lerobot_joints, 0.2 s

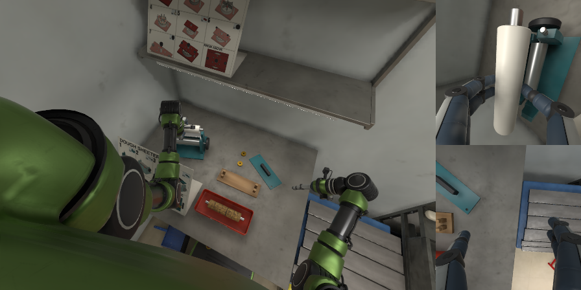R joints 12 6 97 41 -106 75, 518 -239 1029, 17 0 -98, 17 -98 3, 126, tips 0 -75 146, 12 74 147, -12 74 147. L joints 28 13 92 0 -109 -9, 562 461 1058, 56 19 -81, -76 -27 -59, 37, tips 0 27 144, 12 -27 146, -12 -27 147. Torso joints 842. Base. Head 26 57. Camera 97 32 1834, 48 23 -84, 44 -90 0
{"right_j1.pos": 12.3, "right_j2.pos": 5.8, "right_j3.pos": 96.8, "right_j4.pos": 40.5, "right_j5.pos": -106.0, "right_j6.pos": 74.5, "right_grip.pos": 100, "right_thumb_x.pos": 0.0, "right_thumb_y.pos": -74.9, "right_thumb_z.pos": 145.6, "right_index_x.pos": 11.5, "right_index_y.pos": 73.6, "right_index_z.pos": 146.7, "right_middle_x.pos": -11.5, "right_middle_y.pos": 73.6, "right_middle_z.pos": 146.7, "left_j1.pos": 27.9, "left_j2.pos": 13.1, "left_j3.pos": 92.3, "left_j4.pos": -0.3, "left_j5.pos": -109.3, "left_j6.pos": -8.9, "left_grip.pos": 29, "left_thumb_x.pos": 0.0, "left_thumb_y.pos": 27.1, "left_thumb_z.pos": 144.2, "left_index_x.pos": 11.5, "left_index_y.pos": -26.8, "left_index_z.pos": 146.4, "left_middle_x.pos": -11.5, "left_middle_y.pos": -26.8, "left_middle_z.pos": 146.5, "t1.pos": 841.7, "forward.pos": 0.0, "left.pos": 0.0, "turn_left.pos": 0.0, "pan.pos": 25.8, "tilt.pos": 57.2}

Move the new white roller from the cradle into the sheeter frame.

{"right_j1.pos": 12.3, "right_j2.pos": 5.7, "right_j3.pos": 96.9, "right_j4.pos": 40.5, "right_j5.pos": -106.0, "right_j6.pos": 74.5, "right_grip.pos": 100, "right_thumb_x.pos": 0.0, "right_thumb_y.pos": -74.8, "right_thumb_z.pos": 145.6, "right_index_x.pos": 11.5, "right_index_y.pos": 73.6, "right_index_z.pos": 146.8, "right_middle_x.pos": -11.5, "right_middle_y.pos": 73.6, "right_middle_z.pos": 146.8, "left_j1.pos": 28.1, "left_j2.pos": 15.1, "left_j3.pos": 87.5, "left_j4.pos": -1.0, "left_j5.pos": -110.0, "left_j6.pos": -9.3, "left_grip.pos": 17, "left_thumb_x.pos": 0.0, "left_thumb_y.pos": -8.0, "left_thumb_z.pos": 128.2, "left_index_x.pos": 11.5, "left_index_y.pos": 3.2, "left_index_z.pos": 134.5, "left_middle_x.pos": -11.5, "left_middle_y.pos": 3.1, "left_middle_z.pos": 134.6, "t1.pos": 841.9, "forward.pos": 0.1, "left.pos": 0.0, "turn_left.pos": 0.0, "pan.pos": 25.6, "tilt.pos": 57.2}
